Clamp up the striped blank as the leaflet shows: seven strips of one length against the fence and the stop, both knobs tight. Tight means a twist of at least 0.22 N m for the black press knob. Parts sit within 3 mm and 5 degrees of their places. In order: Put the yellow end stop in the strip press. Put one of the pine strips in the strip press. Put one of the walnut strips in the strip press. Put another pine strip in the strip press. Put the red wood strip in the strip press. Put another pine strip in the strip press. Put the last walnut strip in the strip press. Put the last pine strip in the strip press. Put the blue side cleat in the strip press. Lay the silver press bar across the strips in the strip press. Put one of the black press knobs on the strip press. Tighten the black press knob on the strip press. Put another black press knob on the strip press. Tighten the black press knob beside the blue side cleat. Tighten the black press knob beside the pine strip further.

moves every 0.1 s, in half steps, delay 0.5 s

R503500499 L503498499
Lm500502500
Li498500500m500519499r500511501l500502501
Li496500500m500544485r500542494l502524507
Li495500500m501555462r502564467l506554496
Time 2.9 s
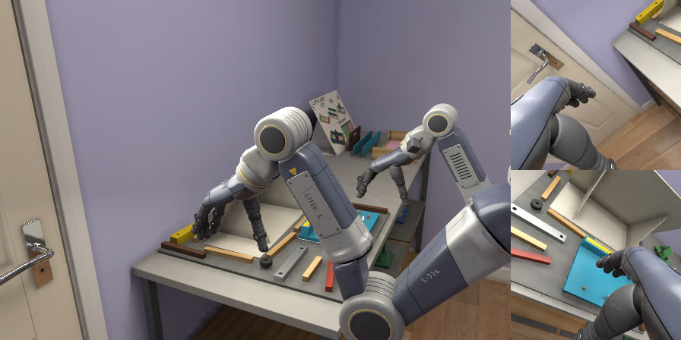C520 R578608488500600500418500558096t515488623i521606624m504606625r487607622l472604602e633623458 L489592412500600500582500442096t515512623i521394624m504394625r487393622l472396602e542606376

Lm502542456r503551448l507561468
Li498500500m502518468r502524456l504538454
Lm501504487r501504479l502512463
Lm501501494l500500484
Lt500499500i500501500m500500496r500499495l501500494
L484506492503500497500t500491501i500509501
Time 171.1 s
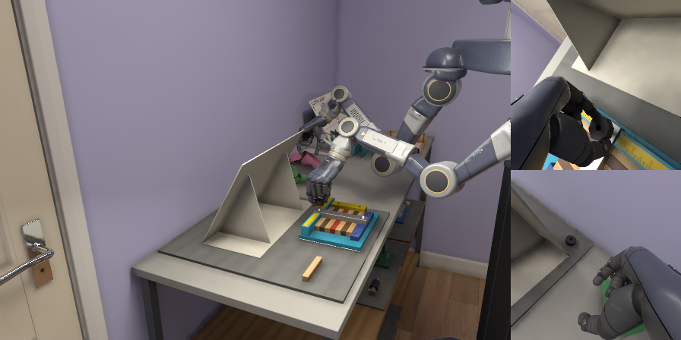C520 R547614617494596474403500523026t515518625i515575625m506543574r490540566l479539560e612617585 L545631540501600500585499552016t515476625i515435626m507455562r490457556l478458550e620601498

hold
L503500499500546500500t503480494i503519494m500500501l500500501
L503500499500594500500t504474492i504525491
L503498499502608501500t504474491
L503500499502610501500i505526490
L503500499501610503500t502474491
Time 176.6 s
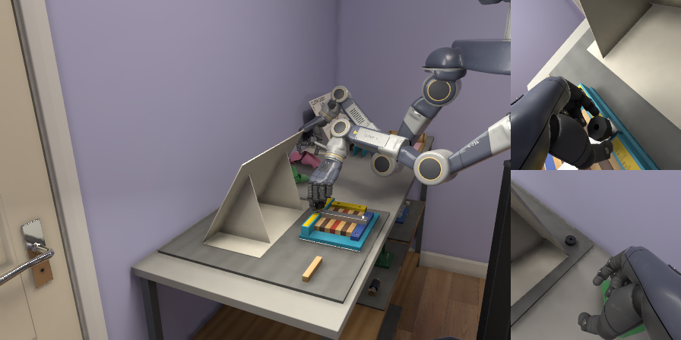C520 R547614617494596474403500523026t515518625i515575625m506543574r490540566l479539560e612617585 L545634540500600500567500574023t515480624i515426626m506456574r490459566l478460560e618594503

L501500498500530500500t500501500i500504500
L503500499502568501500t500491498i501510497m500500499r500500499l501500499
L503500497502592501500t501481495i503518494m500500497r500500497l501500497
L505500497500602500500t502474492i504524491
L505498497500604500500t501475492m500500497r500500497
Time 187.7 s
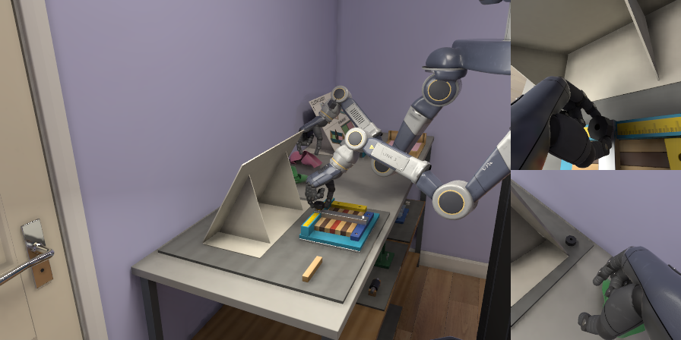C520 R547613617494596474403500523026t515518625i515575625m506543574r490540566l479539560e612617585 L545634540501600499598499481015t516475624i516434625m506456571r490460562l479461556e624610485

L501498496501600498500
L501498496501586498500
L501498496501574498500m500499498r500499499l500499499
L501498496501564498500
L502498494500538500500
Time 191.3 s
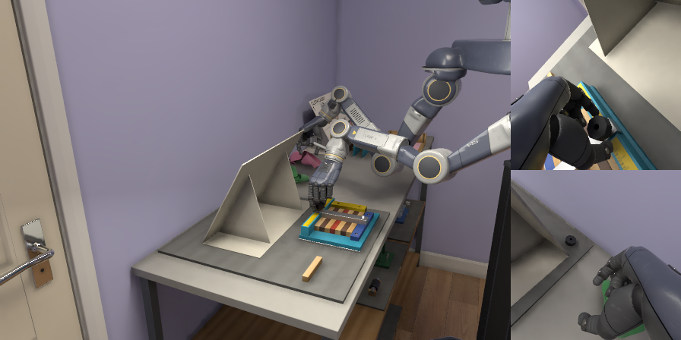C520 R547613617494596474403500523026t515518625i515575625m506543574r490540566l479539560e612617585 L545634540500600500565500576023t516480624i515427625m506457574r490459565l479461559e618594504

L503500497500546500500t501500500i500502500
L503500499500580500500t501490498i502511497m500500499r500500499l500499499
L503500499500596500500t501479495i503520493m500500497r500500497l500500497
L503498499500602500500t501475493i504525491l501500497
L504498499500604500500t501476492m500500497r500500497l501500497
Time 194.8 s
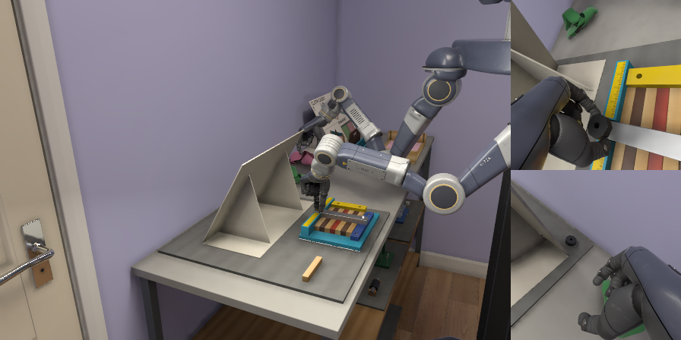C520 R547614617494596474403500523026t515518625i515575625m506543574r490540566l479539560e612617585 L546634539500600499529499404019t514476624i517430626m507455563r490457556l478458551e614605478

L502498501498390499500m500500506r500500503l500501503
L504498501498390499500m499500504r500500502
L504498499497398501500m499500503r500500502l500500502
L504498499498410499500r500500502
L504498499498420499500m500500501r500500502
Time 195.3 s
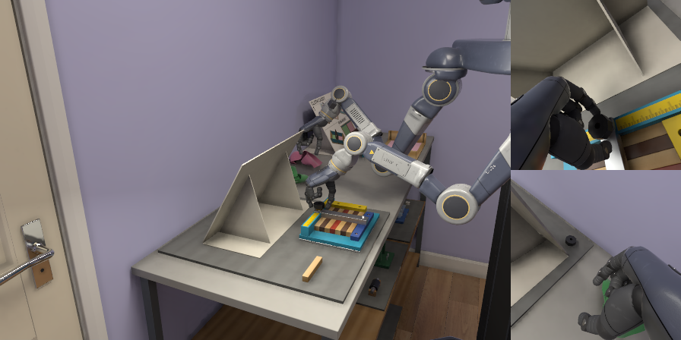C520 R547613617494596474403500523026t515518625i515575625m506543574r490540566l479539560e612617585 L546634540501600500597499477023t514479624i517427626m507456567r490459558l478459553e625611483

L505496497498450499500r500500502l500500502
Lr500500502
hold
Lr500501501l501501501
Lt500497500i500504500r500501501
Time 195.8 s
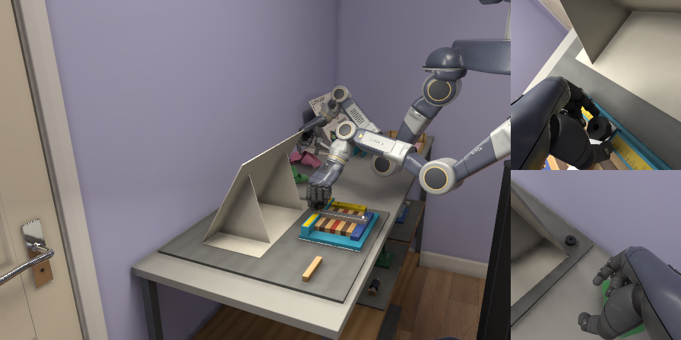C520 R547614617494596474403500523026t515518625i515575625m506543574r490540566l479539560e612617585 L545634540500600501573499568023t515480624i515427626m506457573r490459563l478460557e620597502

Lt500496500i500505500
L503498499500502500500i500506500
L503498499500504500500t500496501i500506500
L503500497500510500500i500506500
L503500499500538500500t500501500i500502499
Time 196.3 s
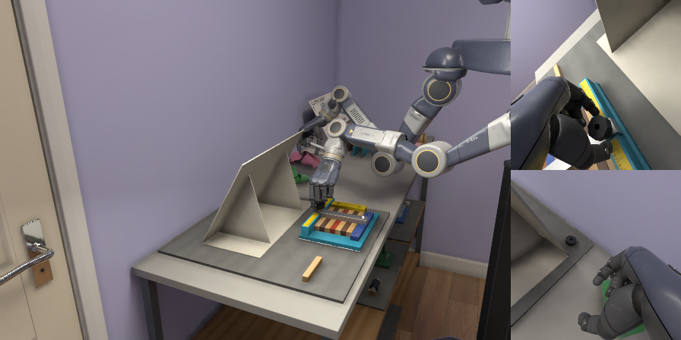C520 R547613617494596474403500523026t515518625i515575625m506543574r490540566l479539560e613617585 L546634540500600500557500582023t515480624i515426626m506457574r490459565l478461559e618590507

L503500499502568501500t501492497i501510497m500500499r500500499l500499499
L503500499502588501500t501482495i502519494m500500497r500500497l500500498
L503498499500600500500t502475492i504526491l501500497
L503498499500606500500m500500497r500500497l501500497
L503498499500610500500t501475492i504525491m500500497r500500497
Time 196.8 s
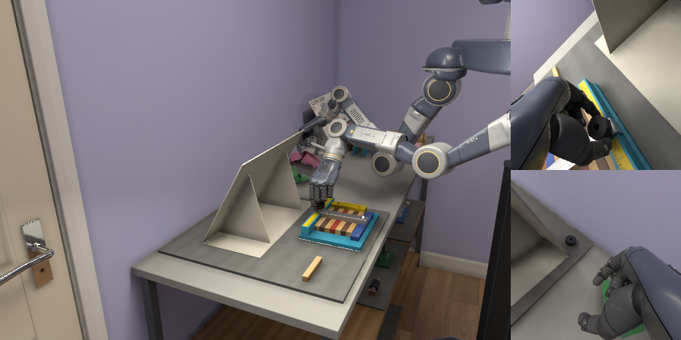C520 R547614617494596474403500523026t515518625i515575625m506543574r490540566l479539560e613617585 L545634540500600500560500580017t515476625i515432626m506457574r490460566l479461560e618591506

L504498499500610500500m500500497r500500497l500500497
L505498497502608501500m500500497r500500497
L503498497502608501500i505526490m500500497r500499497l500500498
L503498497501610498500t501476492m500500497r500499497l500499498
L503498497501610498500
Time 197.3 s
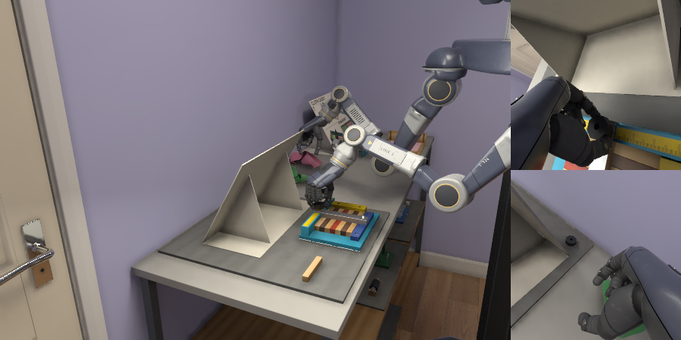C520 R547613617494596474403500523026t515518625i515575625m506543574r490540566l479539560e612617585 L545634540501600500600499509014t516474624i516434625m506457571r490460563l479461557e625609489

L503500497501610498500m500499497r500499498l500499498
L503498497501600498500
L503498497501578498500
L503498497501562498500t503476492i501526490m500499499r500499499l500499499
L503498497501556498500
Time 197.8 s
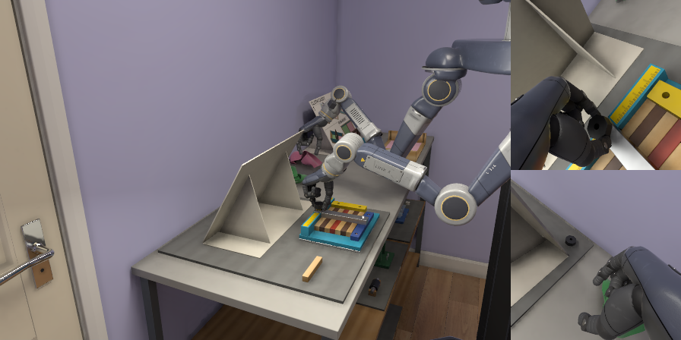C520 R547613617494596474403500523026t515518625i515575625m506543574r490540566l479539560e612617585 L546634540500600499557499418014t515474624i517433625m506457566r490460559l479461553e620609478

L503498497500544500500
hold
hold
hold
L503498497498476499500t500482495i503519494r500499500
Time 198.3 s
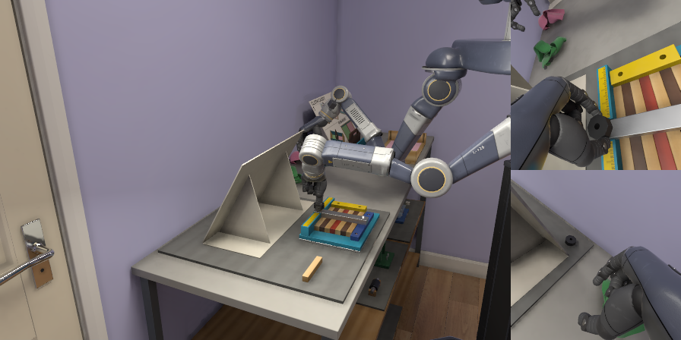C520 R547614617494596474403500523026t515518625i515575625m506543574r490540566l479539560e613617585 L546634540499600500477500403014t515474624i517434625m506455563r490459557l479459551e604591481

L503498497499452497500t500494499i501507499
L503498497501444498500t500501500i500499500r500501500
L503498497500438500500t501502500i500498500r500501500
L503500497500418500500t501503500i500497500
L503500499500400500500t501504500i500497500
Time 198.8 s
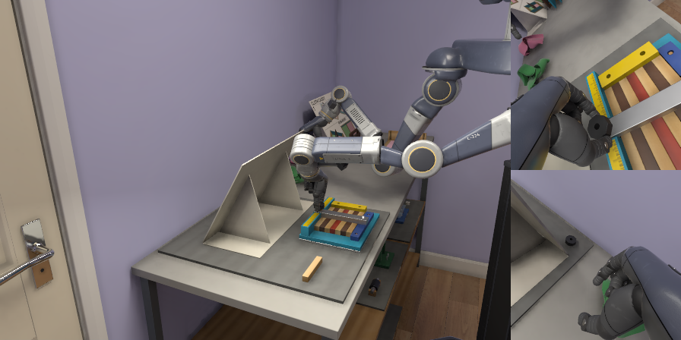C520 R547614617494596474403500523026t515518625i515575625m506543574r490540566l479539560e613617585 L546634540499600500459500409015t517474624i515434625m506455563r490458556l478459551e600582485

L503498499500394500500t499504500i500496500m500501505r500500503l500501501
L502498501500392500500m500502507r500501503l500502505
L504498501500392500500t498501500m500501508r500501507
L504498501500390500500m500500506
L502498501498390499500m500500505l501500504
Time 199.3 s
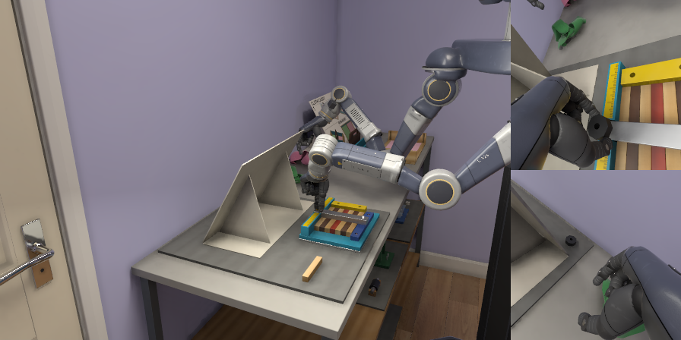C520 R547614617494596474403500523026t515518625i515575625m506543574r490540566l479539560e612617585 L546634540500600500516500401019t517477624i515430626m506455563r490458556l478459551e612602478

L502498501498390499500m500500502r500500502l501500504
L502498501497390501500i500501500m500500502r500500502
L503498499497394501500
L503498499498402499500r499500502
L503498499498410499500
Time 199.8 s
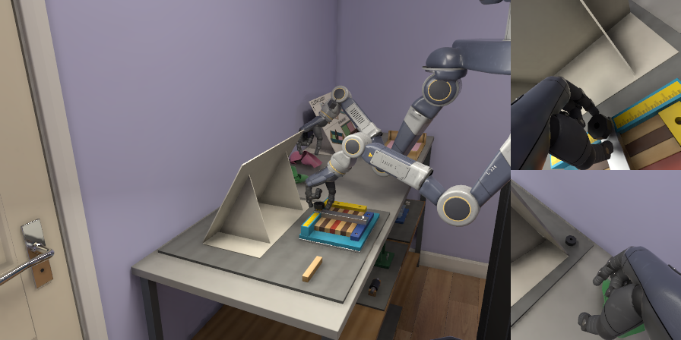C520 R547613617494596474403500523026t515518625i515575625m506543574r490540566l479539560e612617585 L546634540501600501593500464024t515480624i515426626m506457571r491460562l478461555e625612481

L504496499498436499500r500500501
L504496499498470499500
L505498497
hold
hold
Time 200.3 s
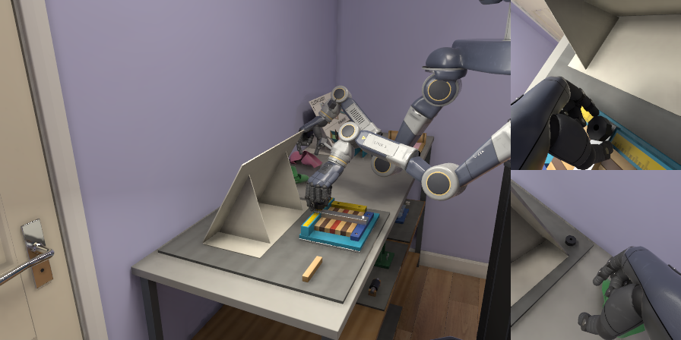C520 R547614617494596474403500523026t515518625i515575625m506543574r490540566l479539560e612617585 L545635540500600501580499560024t515480624i515427626m506457574r490460565l479461559e621600499

L503498499500504500500t500495500i500506500
hold
L503498499502504501500i500506500
L503498497502510501500t500496500i500506500
L503498497500540500500t500496499i501507498
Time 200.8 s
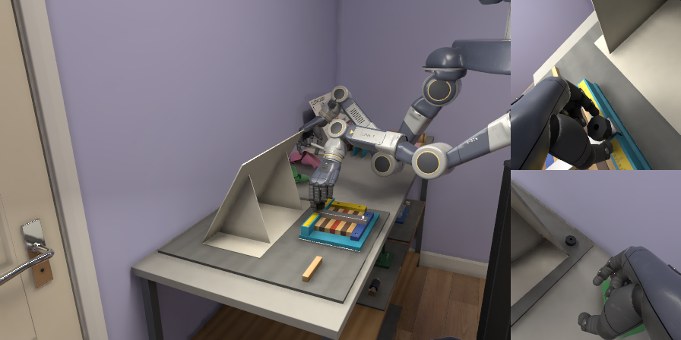C520 R547613617494596474403500523026t515518625i515575625m506543574r490540566l479539560e613617585 L545634540500600500559500581024t515480624i515427626m506457574r490460566l479461559e618591506

L503498499500570500500t501486497i502515496m500500497r500500497l500500498
L503498497500586500500t502477493i504524491
L503498497500596500500t501476492i504525491m500500497r500500497l501500497
L503498497500602500500t501475492i505526491m500500497r500500497
L503498497500602500500t500475492m500500497l501499498
